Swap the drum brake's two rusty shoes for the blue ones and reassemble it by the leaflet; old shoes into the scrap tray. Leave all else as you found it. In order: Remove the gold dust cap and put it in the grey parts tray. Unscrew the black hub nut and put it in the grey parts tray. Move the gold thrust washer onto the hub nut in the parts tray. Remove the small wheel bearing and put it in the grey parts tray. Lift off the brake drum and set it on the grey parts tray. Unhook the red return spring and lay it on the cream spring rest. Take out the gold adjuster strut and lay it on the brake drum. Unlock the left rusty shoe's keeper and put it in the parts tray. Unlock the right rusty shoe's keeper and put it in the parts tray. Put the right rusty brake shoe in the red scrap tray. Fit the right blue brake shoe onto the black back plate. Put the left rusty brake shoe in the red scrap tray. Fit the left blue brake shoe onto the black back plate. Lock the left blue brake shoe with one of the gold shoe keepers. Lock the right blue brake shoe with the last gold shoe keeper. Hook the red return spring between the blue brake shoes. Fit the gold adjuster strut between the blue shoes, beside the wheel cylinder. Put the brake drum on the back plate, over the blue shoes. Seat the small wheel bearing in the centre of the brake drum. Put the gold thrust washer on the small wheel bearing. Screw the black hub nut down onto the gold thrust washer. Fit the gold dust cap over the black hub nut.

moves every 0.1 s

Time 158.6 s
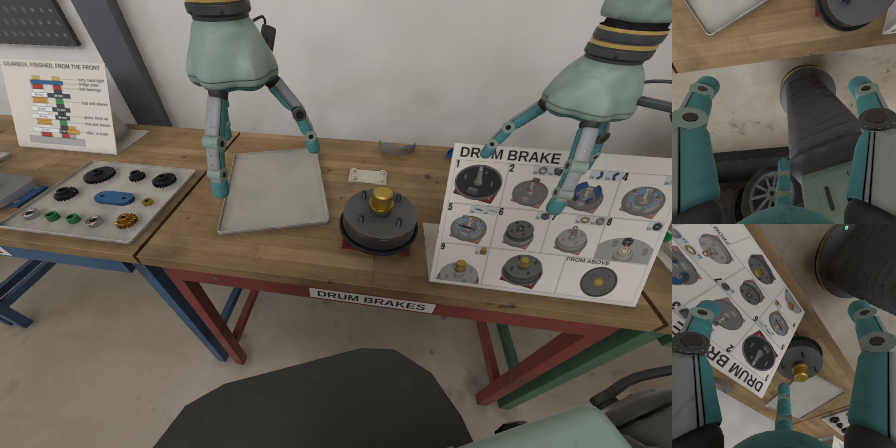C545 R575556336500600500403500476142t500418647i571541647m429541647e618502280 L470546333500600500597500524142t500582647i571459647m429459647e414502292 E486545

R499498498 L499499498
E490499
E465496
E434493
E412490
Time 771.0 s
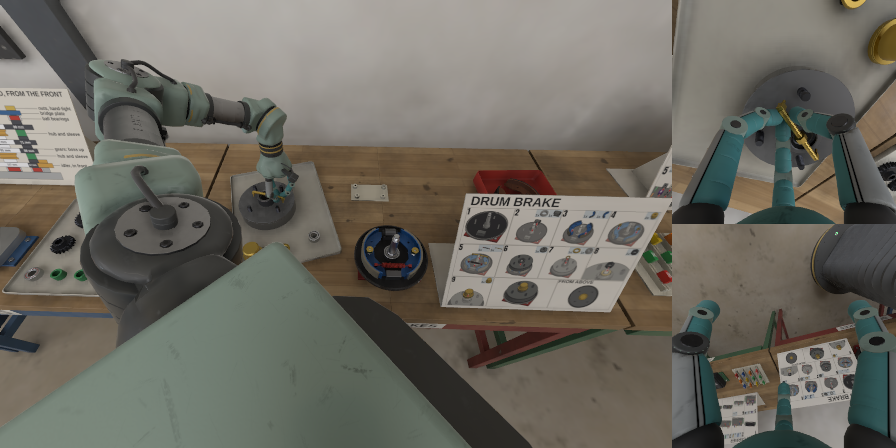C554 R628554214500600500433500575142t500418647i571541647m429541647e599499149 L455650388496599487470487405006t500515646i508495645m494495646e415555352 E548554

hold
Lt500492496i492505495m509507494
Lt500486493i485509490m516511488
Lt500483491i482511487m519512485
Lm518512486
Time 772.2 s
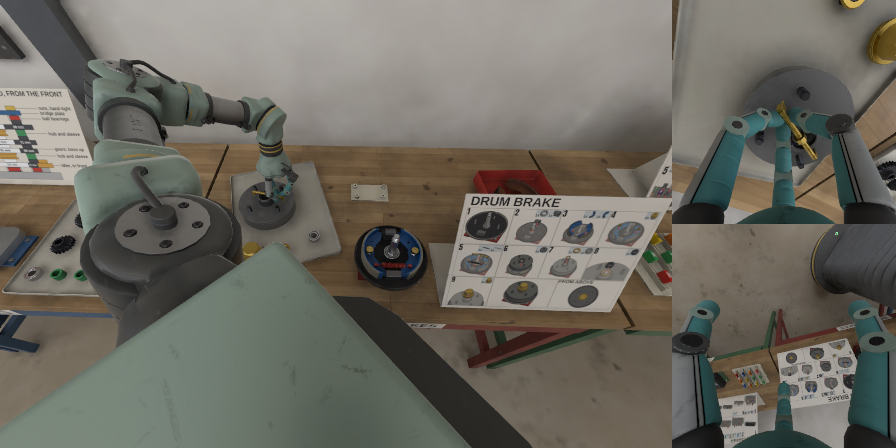C554 R628554214500600500433500575142t500418647i571541647m429541647e599499149 L454650388496599487470487405002t500514646i506496644m495496645e415555352 E548554

L499490499
L499490498
L499490498
hold
L500496499
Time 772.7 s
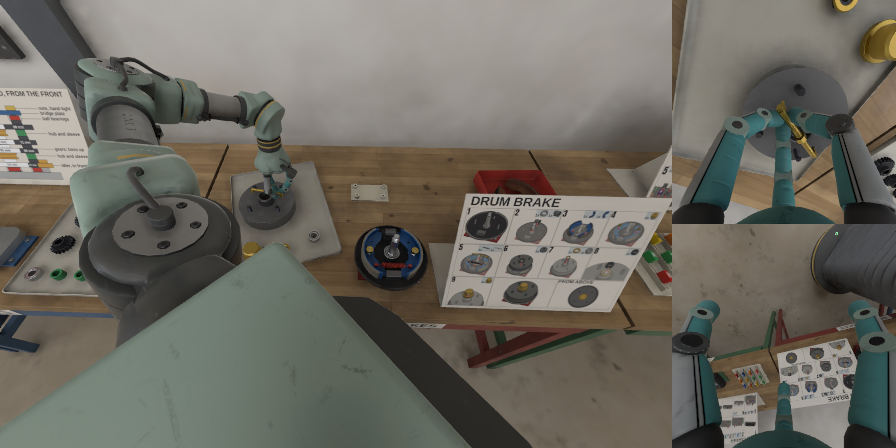C554 R628554214500600500433500575142t500418647i571541647m429541647e599499149 L454646388496599487471487405002t500514646i506496644m495496645e413554351 E548554

hold
hold
L501491498
L503483497
L505474495501498500500
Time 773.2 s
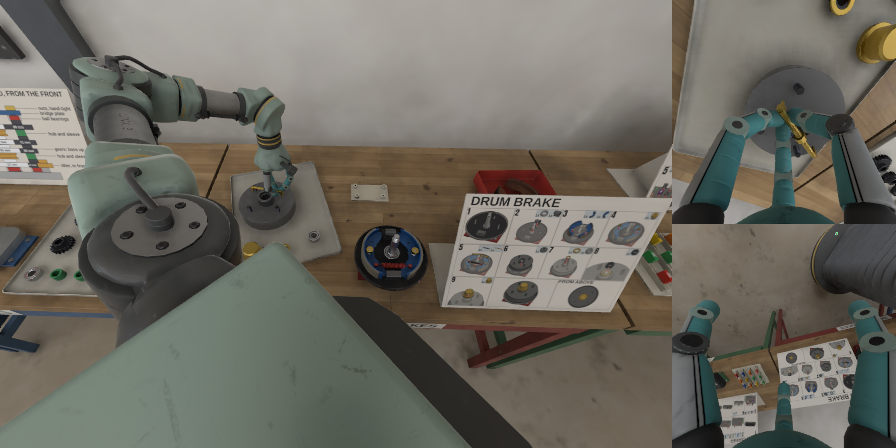C554 R628554214500600500433500575142t500418647i571541647m429541647e599499149 L455643387496599487470487405002t500514646i506496644m495496645e413553350 E548554

L509470492503497499500
L516473489504496499500
L525480487504496498500
L530488485503496498500
L533493484504496498500
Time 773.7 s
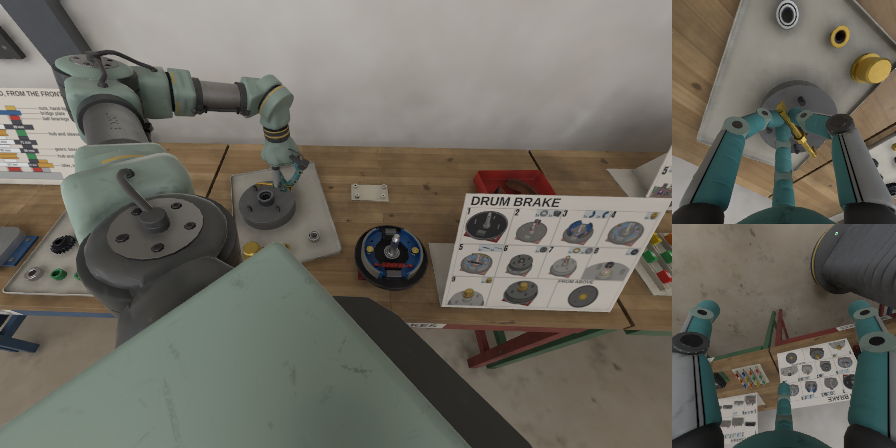C554 R629554214500600500433500575142t500418647i571541647m429541647e600499149 L463634384499600492475492403002t500514646i506496644m495496645e410551349 E548554

L534495484504496498500
L535496483504496498500
L534495484504496498500
Re501500501 L534494484504496499500e517499511
L533493484504496499500e519498512
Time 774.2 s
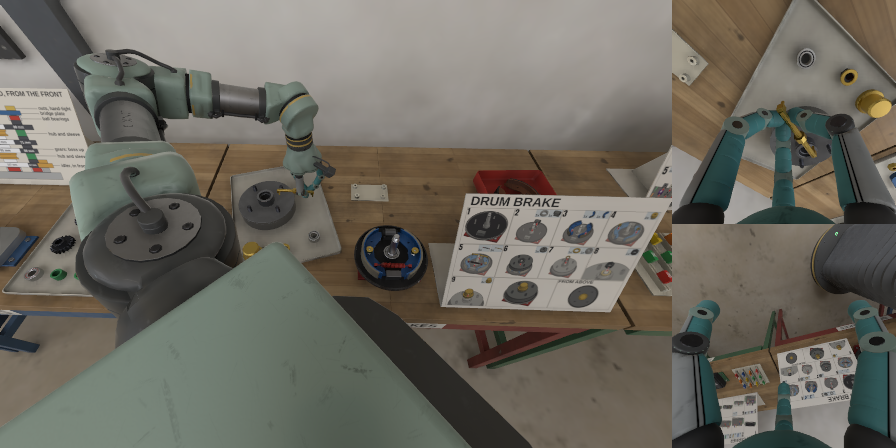C554 R628554214500600500433500575142t500418647i571541647m429541647e599499149 L480633376502600499482499402002t500514646i506496644m495496645e415552352 E548554

L534493485504496498500
L534494484504496498500
L534495485504496498500
L533495484504496499500
L533494483504496499500
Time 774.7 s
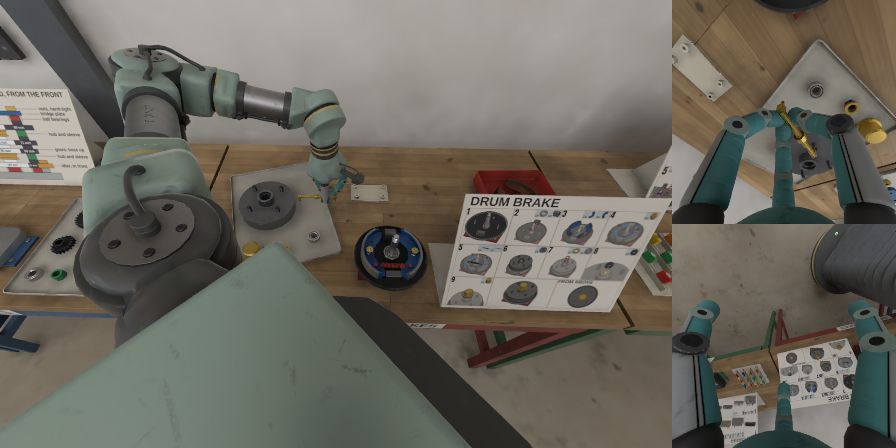C554 R628554214500600500433500575142t500418647i571541647m429541647e599500149 L495631370504600505488506401002t500514646i506496644m495496645e424553357 E548554

L533494483504496499500
L533494483504497499500
L533495482504497499500
L533495482504496499500
L533495483504496499500e538500511
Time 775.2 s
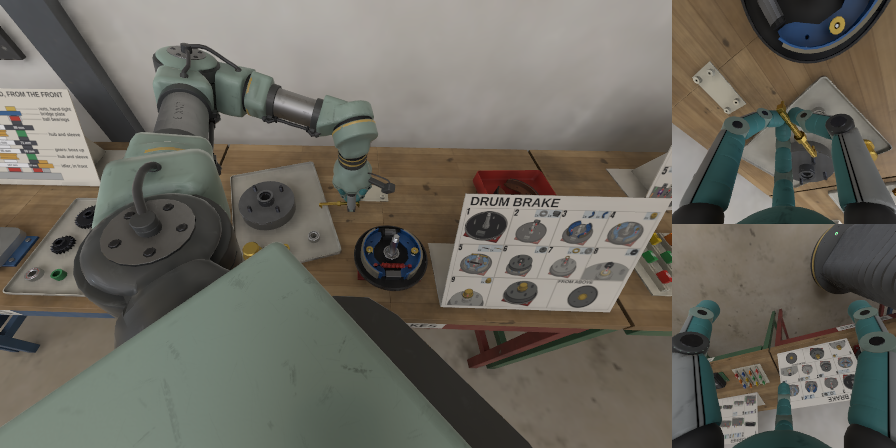C554 R628554214500600500433500575142t500418647i571541647m429541647e599500149 L510629363504599512494512401002t500514646i506496644m495496645e437554363 E548554

L534496484505496499500
L534498485505496499500
L534500485504496499500
L533501486503497499500
L534501486503498499500
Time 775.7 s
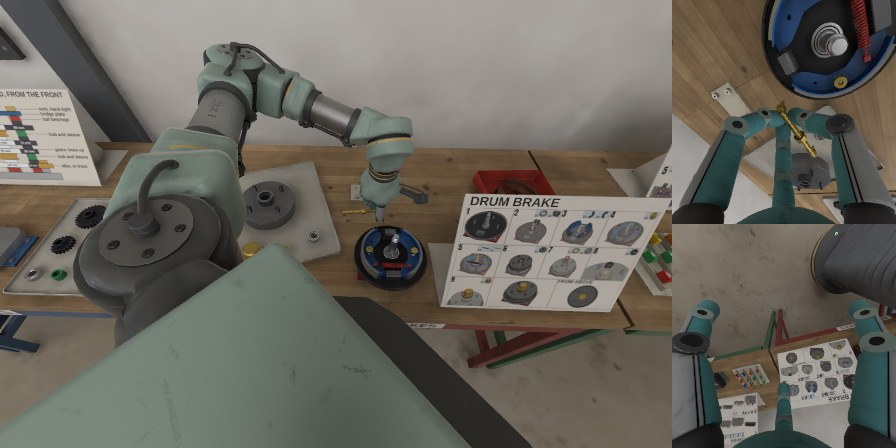C554 R628554214500600500433500575142t500418647i571541647m429541647e599500149 L525629357505598518500518402002t500514646i506496644m495496645e455555366 E548554

L534502486
L535503487
L533506487
L530510487
L522518488
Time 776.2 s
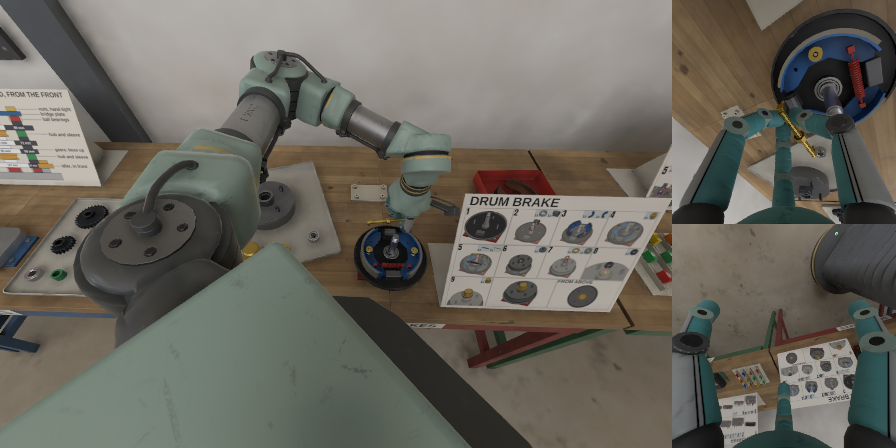C554 R628554213500600500433500575142t500418647i571541647m429541647e599500149 L540632351505598519500519402002t500514646i506496644m495496645e472557366 E548554

L512525490
L503525493
L499519496
L498510498
hold
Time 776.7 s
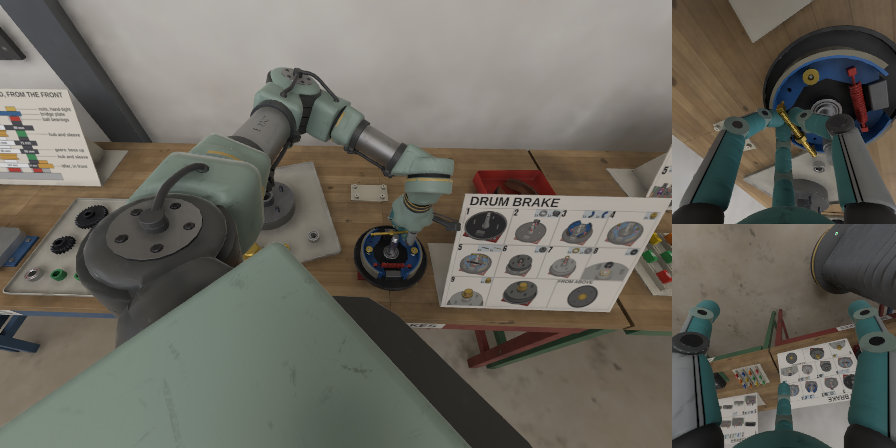C554 R628554213500600500433500575142t500418647i571541647m429541647e599500149 L542641349505598519500519402002t500514646i506496644m495496645e477563365 E548554

L499500499
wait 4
L498499500
L498499501
hold
hold
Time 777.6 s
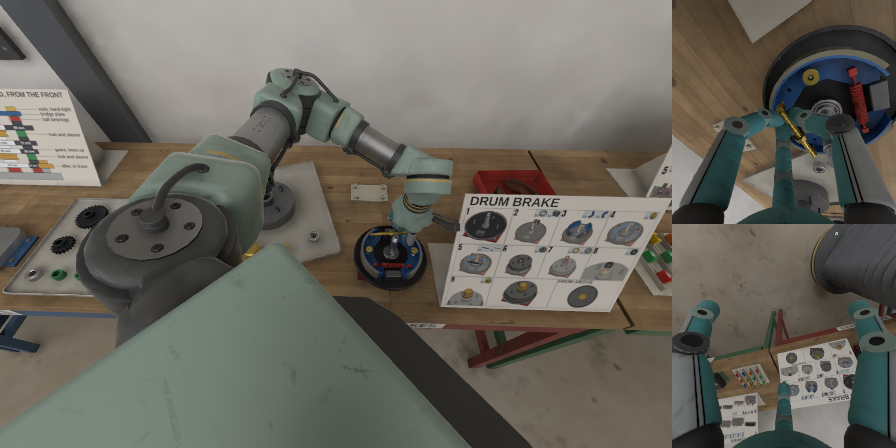C554 R628554213500600500433500575142t500418647i571541647m429541647e599500149 L542641349505598519500519402002t500514646i506496644m495496645e477564365 E548554

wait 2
L498501499
L498503498
L498505498
L498506498
L497506498
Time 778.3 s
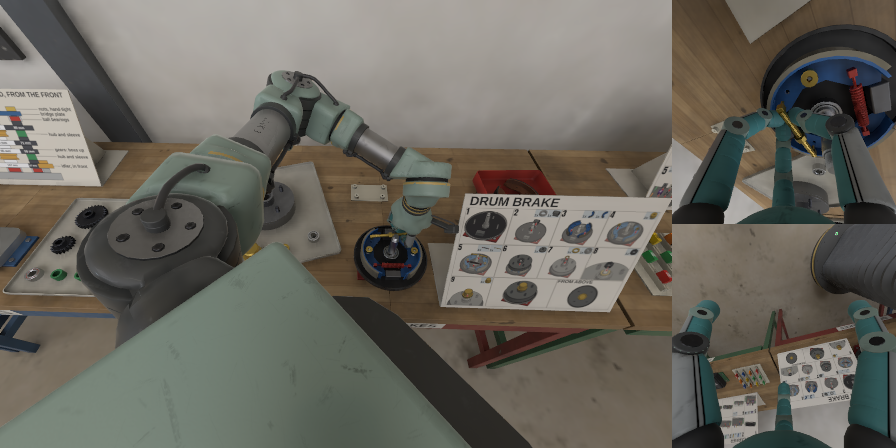C554 R628554213500600500433500575142t500418647i571541647m429541647e599500149 L541643349505598519500519402002t500514646i506496644m495496645e477565365 E548554

L497505498
L498503499501501500500
hold
hold
hold
hold
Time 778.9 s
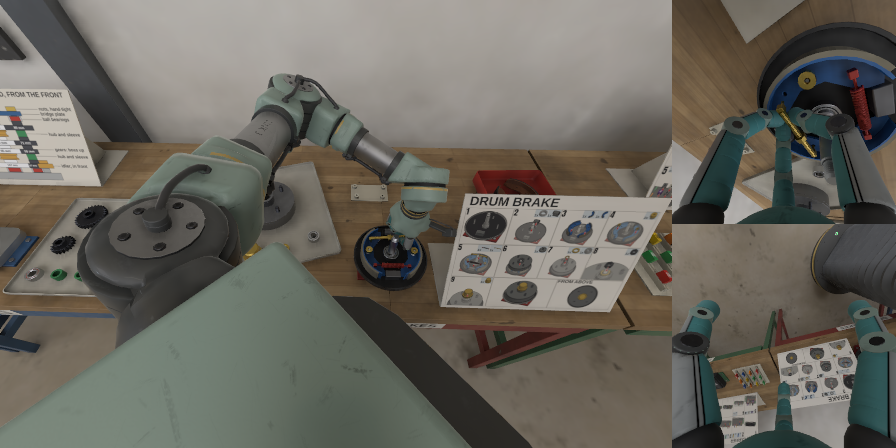C554 R628554213500600500433500575142t500418647i571541647m429541647e599500149 L541645348505598520499520402002t500514646i506496644m495496645e477566364 E548554

L498500499
hold
L498502500
L499502500
L499502500
L499502500
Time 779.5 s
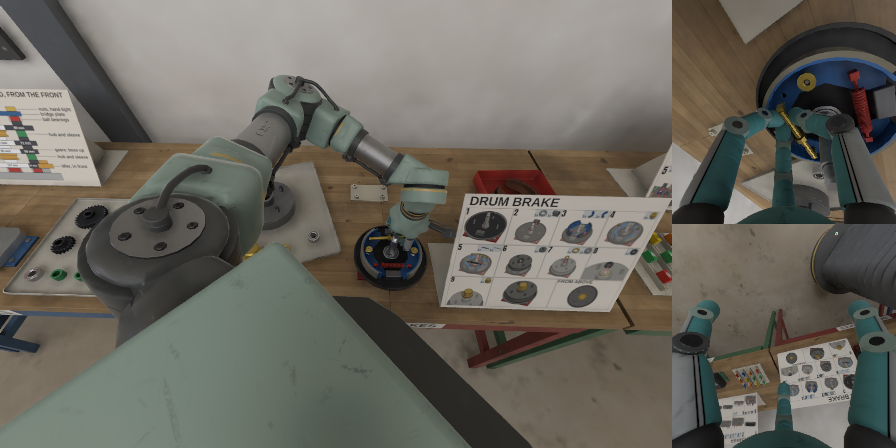C554 R628554213500600500433500575142t500418647i571541647m429541647e599500149 L541646348505598520499520402002t500514646i506496644m496496645e477566364 E548554

L499502500
L499502500500500499500
L498503500
L498503500499500498500
L499503500
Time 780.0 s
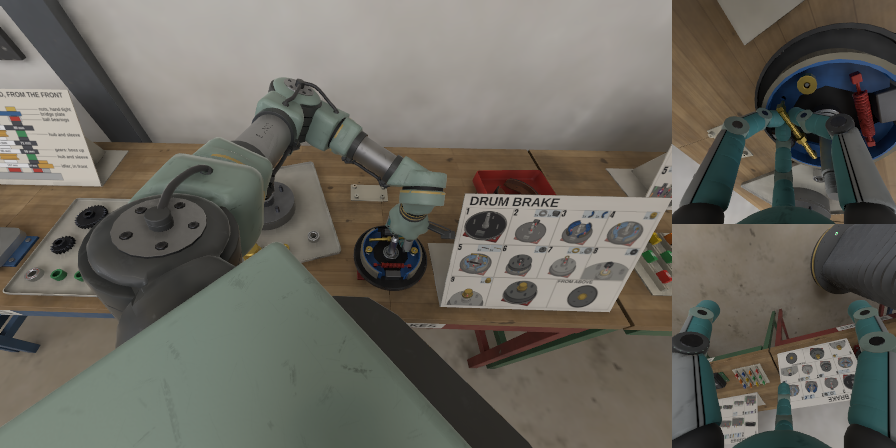C554 R628554213500600500433500575142t500418647i571541647m429541647e599500149 L541648348506598520500520402002t500514646i506496644m496496645e476567364 E548554

L498503500
L498503500500500499500
L498502500500500498500
L498501500
hold
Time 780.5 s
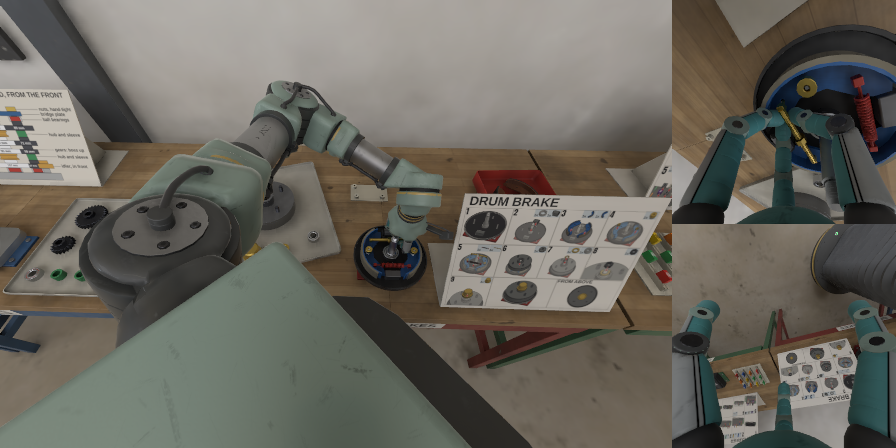C554 R628554213500600500433500575142t500418647i571541647m429541647e599500149 L541649348508598519500519402002t500514646i507496644m496496645e475569364 E548554

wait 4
L499500501
hold
hold
hold
L499501501
L499502501
hold
L499503501
hold
hold
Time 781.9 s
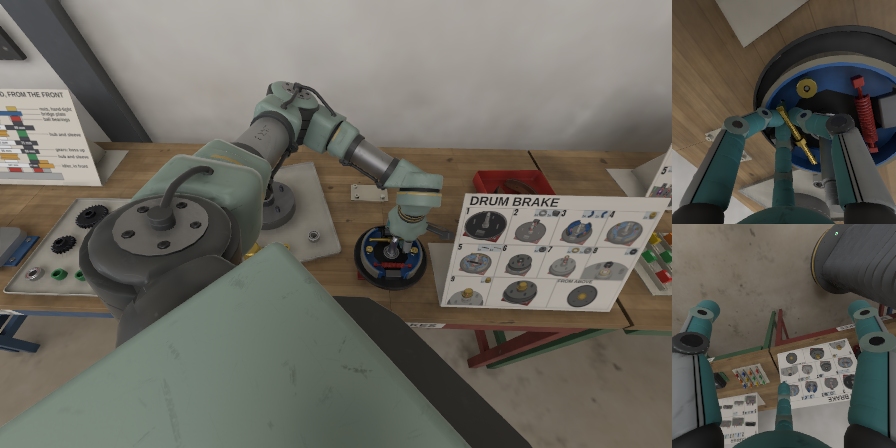C554 R628554214500600500433500575142t500418647i571541647m429541647e599500150 L542649349508598519500519402002t500513645i507496644m496496645e476569364 E548554

L499499501
hold
hold
hold
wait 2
L499498500
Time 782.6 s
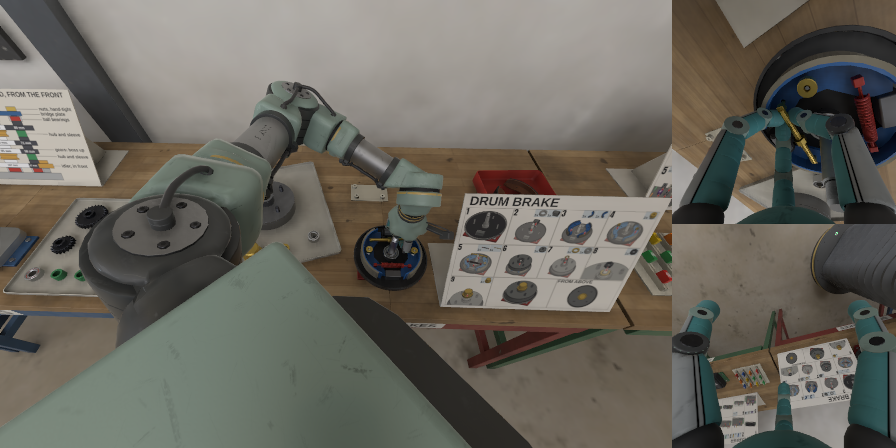C554 R628554214500600500433500575142t500418647i571541647m429541647e599500149 L541649349508598519500519402002t500514646i507496644m496496645e475569364 E548554

hold
L500497501
hold
hold
hold
hold
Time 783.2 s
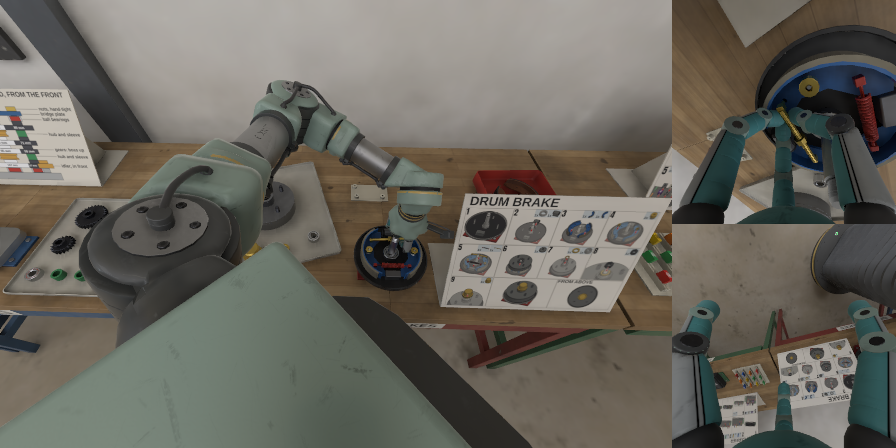C554 R628554213500600500433500575142t500418647i571541647m429541647e599500149 L542649349508598519500519402002t500514646i506496644m496496645e475568364 E548554

hold
L499499499
hold
L499500499
hold
L499501499
L499501499
L499501499
L499502499
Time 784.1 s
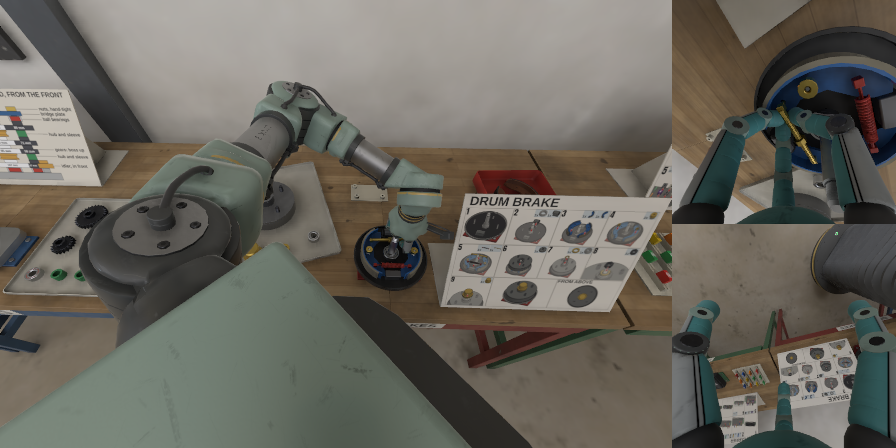C554 R628554214500600500433500575142t500418647i571541647m429541647e599500149 L542649348508598519500519402002t500514646i507496644m496496645e476569364 E548554

hold
L499503500
L499499500
hold
hold
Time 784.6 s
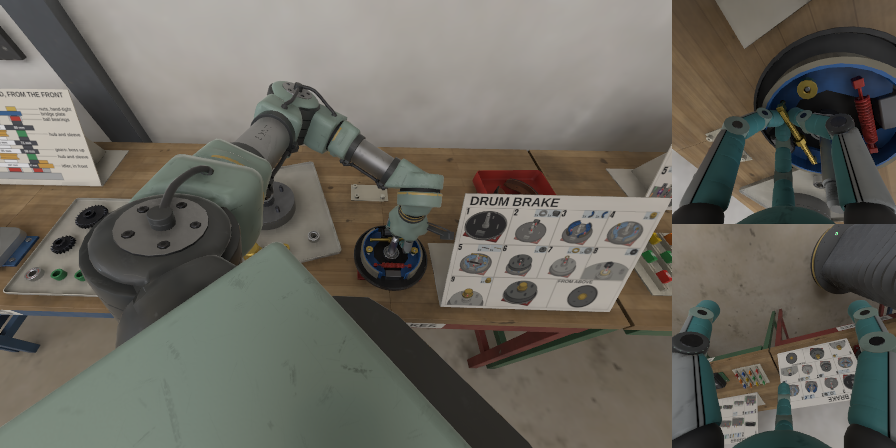C554 R628554214500600500433500575142t500418647i571541647m429541647e599500149 L542649348508598519500519402002t500513645i506496644m496496645e476569364 E548554

hold
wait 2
Lt500487494i486508491m515510489
Lt500490495i490506493m511508492
Lt500492497i492505496m508506495
Lt500494497i494503497m506505496
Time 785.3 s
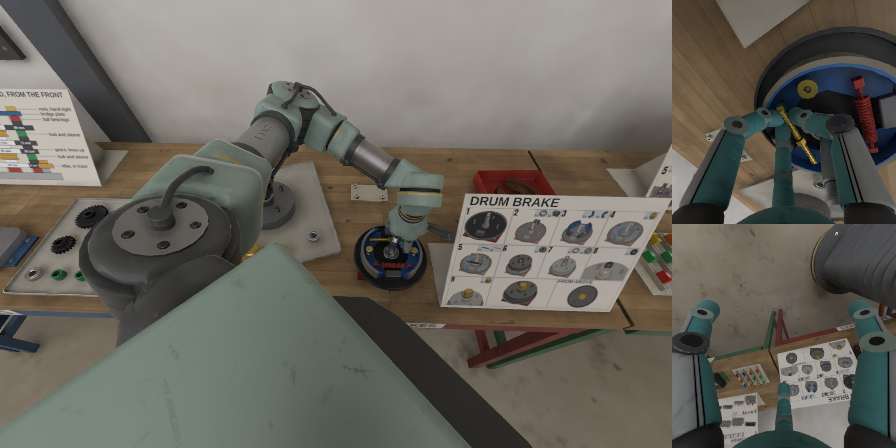C554 R628554214500600500433500575142t500418647i571541647m429541647e599500149 L542649348508598519500519402003t500514646i507496644m496496645e476569364 E548554

Lt500495498i496503498m505504497
Lt500495498i497502498m504504497
Lt500496499
Li498502499m503504498
Lt500497499m503503498
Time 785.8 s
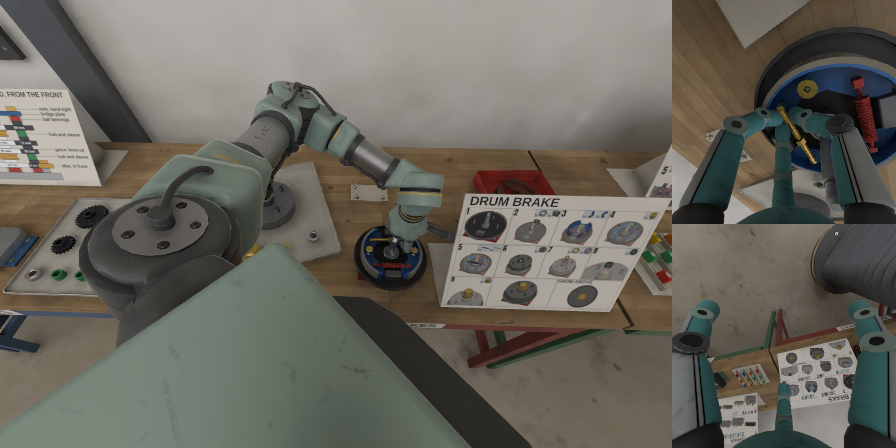C554 R628554214500600500433500575142t500418647i571541647m429541647e599500149 L542649348508598519500519402004t500514646i508495645m495495645e476569364 E548554

Li498502499m502503498
hold
L499499500
hold
Lm502503499
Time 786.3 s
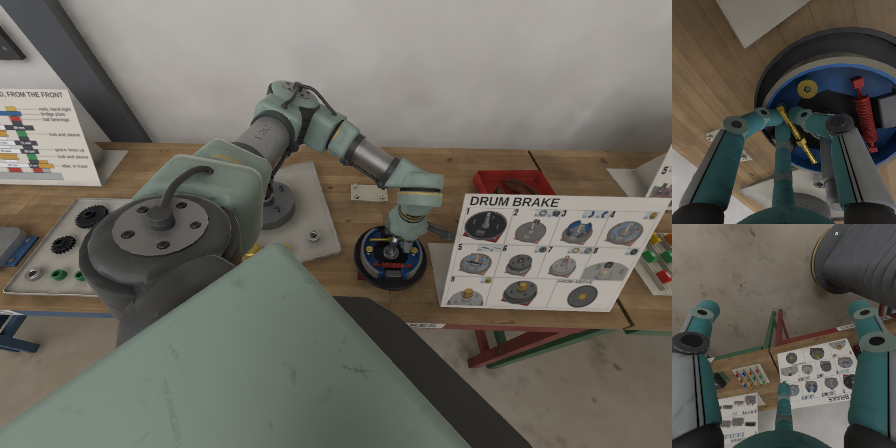C554 R628554214500600500433500575142t500418647i571541647m429541647e599500149 L542649348508598519500519402004t500514646i508495645m495495645e476569364 E548554

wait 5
Li498501499
Lt500499499i499501499m501502499
Lt500501500i501500500m499500500
Lt500502500i501499500m498499500
Lt500502500i502499500
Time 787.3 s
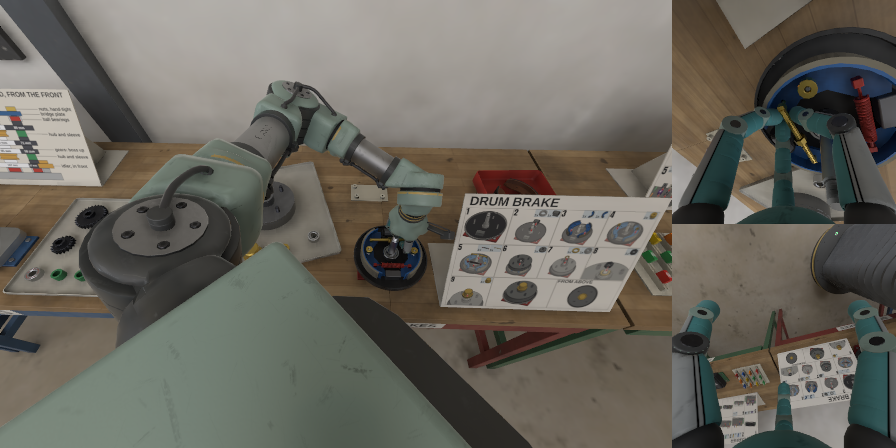C554 R628554214500600500433500575142t500418647i571541647m429541647e599500149 L542649348508598519500519402007t500516646i509494645m494495645e476569364 E548554

Lm498499500
hold
Lm498499501
hold
Li502499500m497498501
Li502498501
Lt500501500
Lm497498502
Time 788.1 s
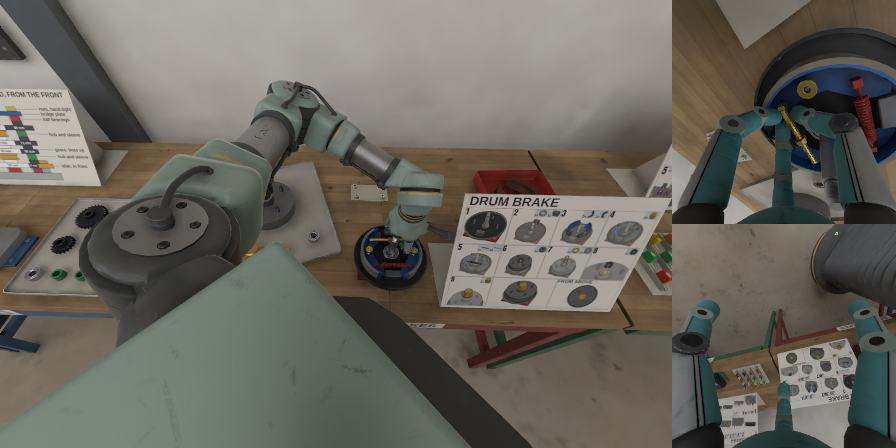C554 R628554214500600500433500575142t500418647i571541647m429541647e599500149 L542649348508598519500519402009t500517646i510494645m494494645e476569364 E548554

hold
Lt500499500m496498502
Lt500497500
hold
Li502499502
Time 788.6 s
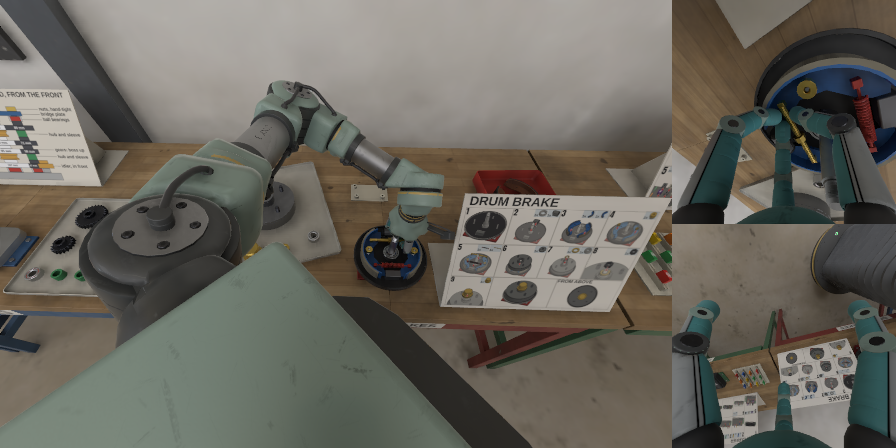C554 R628554214500600500433500575142t500418647i571541647m429541647e599500149 L542649348508598519500519402008t500516646i510494645m493494645e476569364 E548554

L499498500
Li503499502
L499497500m496498502
hold
Lm497498502
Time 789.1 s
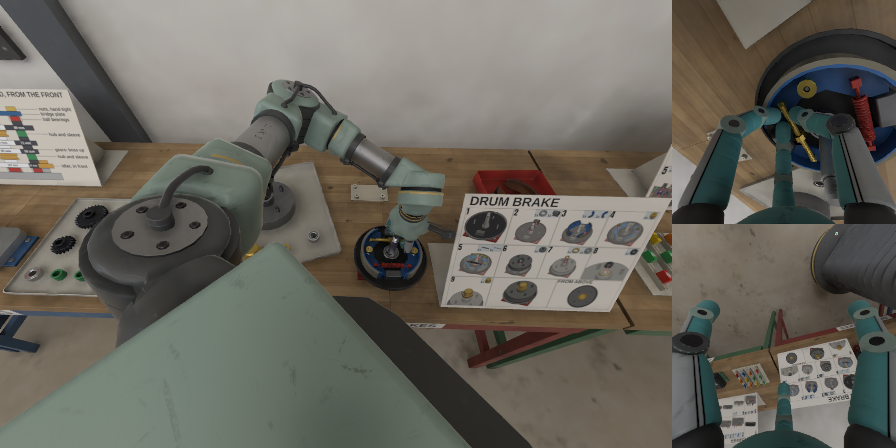C554 R628554214500600500433500575142t500418647i571541647m429541647e599500149 L542648348508598519500519402010t500515646i511493646m491494646e476568364 E548554

Li502499500
Lm499498501
hold
Lt500496500i499501501m502502501
Lt500495500i498502501m504503500
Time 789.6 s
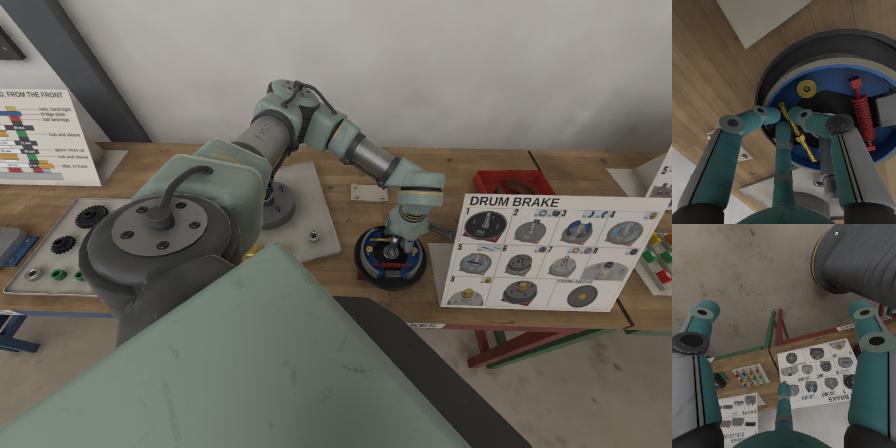C554 R628554214500600500433500575142t500418647i571541647m429541647e599500149 L542648348508598519500519402009t500513647i511494646m491494647e476568364 E548554

Lt500498500i497502501m505504500
Lt500502500i496502500
Li495503500
Li495503500
Lt500497499i497501498m504503497
L499499500t500495498i496501497m506504496
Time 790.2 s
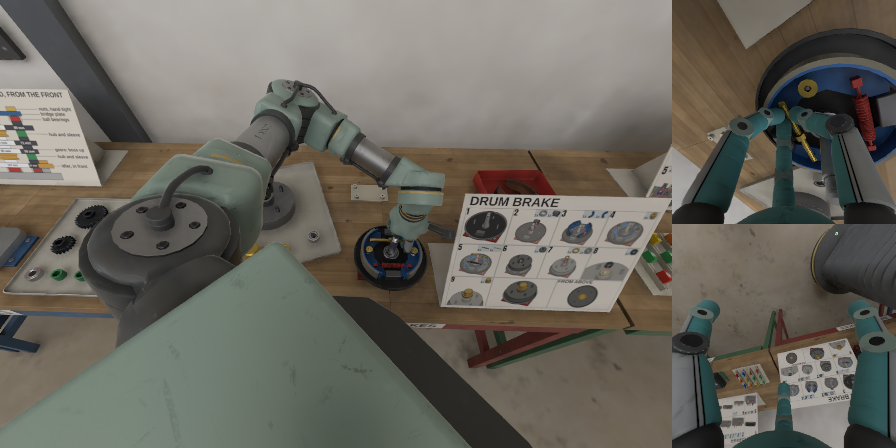C554 R628554214500600500433500575142t500418647i571541647m429541647e599500149 L542648348508598519500519402004t500515647i507496648m494496648e476568364 E548554

Li496501497
hold
hold
L499500500
L499502500
L499504500
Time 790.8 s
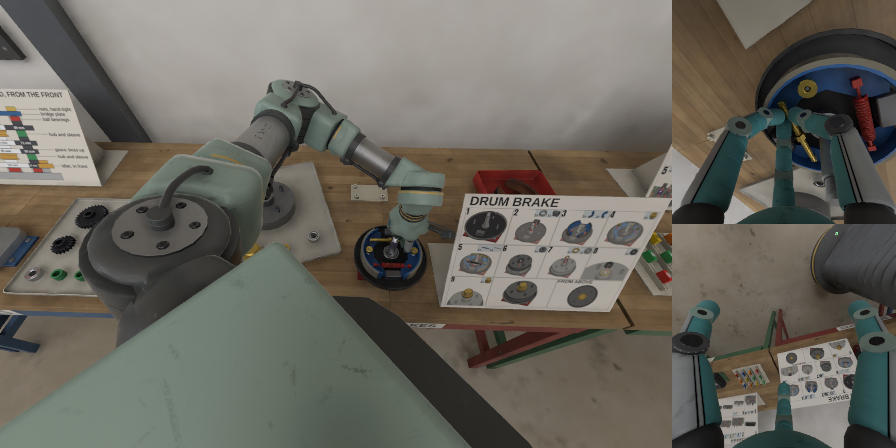C554 R628554214500600500433500575142t500418647i571541647m429541647e599500149 L542648348508598519500519402002t500513646i507497647m495496647e476568364 E548554

L499504500
L499504500
hold
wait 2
L498497501
L496493501
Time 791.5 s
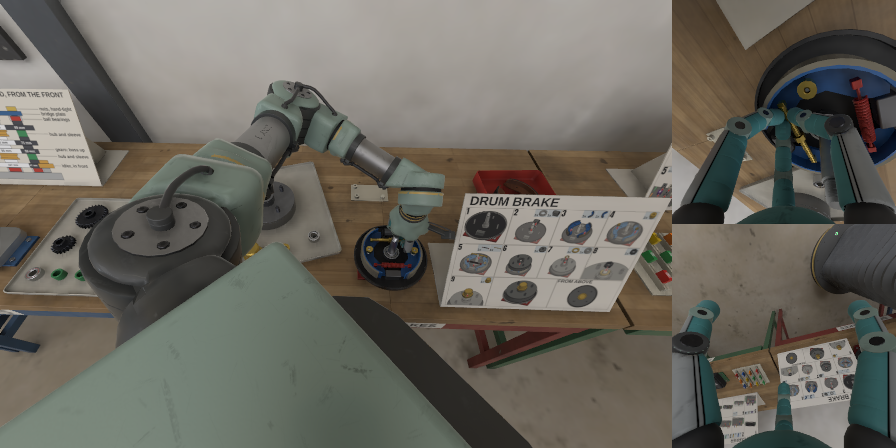C554 R628554214500600500433500575142t500418647i571541647m429541647e599500150 L542648348508598519500519402003t500513646i507496647m495496647e476568364 E548554

L495485502
L494478502
L495473502i496501498
L495471503t500499500
L499500499t500497501i496501500m502500500
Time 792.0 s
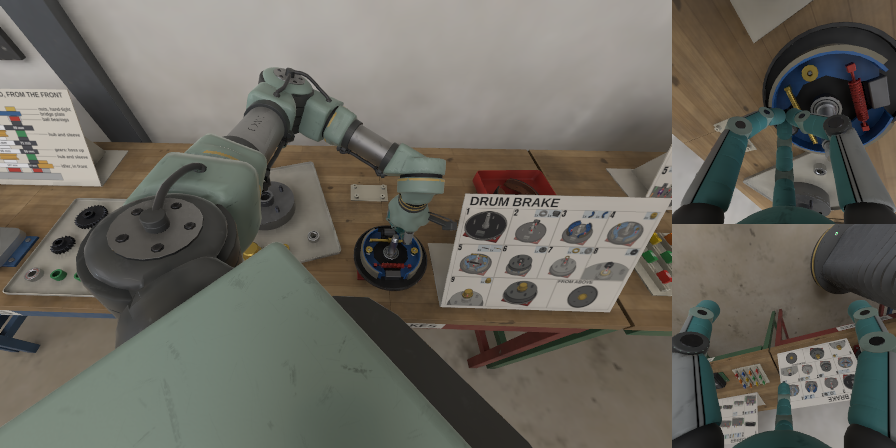C554 R628554213500600500433500575142t500418647i571541647m429541647e599500149 L540640349508598519500519402000t500511645i507498646m495498647e473563365 E548554

hold
L500513497t500496501
Lt500495500
Lt500498499i496501498m504502498
Lt500496497i493503496m506504496
